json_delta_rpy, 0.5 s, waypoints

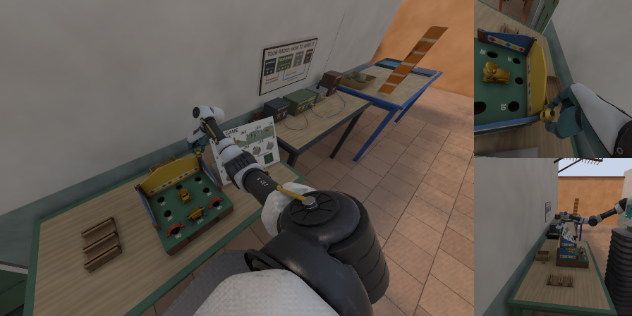R 609 -348 214, 0 -1 -100, 66 75 0, 12, tips 12 28 125, 19 65 126, 7 45 69, -10 42 62, -22 41 56. Base. Head -46 46. Camera 50 -62 784, 48 -50 -72, -72 -70 0

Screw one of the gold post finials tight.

{"arm": {"position": {"x": -0.8, "y": 0.0, "z": 0.4}, "grip": 0.20, "thumb": {"thumb_x": 3.7, "thumb_y": -5.2, "thumb_z": -0.3}, "index": {"index_x": -3.2, "index_y": 4.0, "index_z": -0.6}, "middle": {"middle_x": 0.0, "middle_y": -0.1, "middle_z": -0.8}, "ring": {"ring_x": 0.0, "ring_y": 0.0, "ring_z": -0.3}, "little": {"little_x": 0.7, "little_y": 0.1, "little_z": -0.8}}, "base": {"forward": 0.0, "left": -0.1, "turn_left": 0.0}}
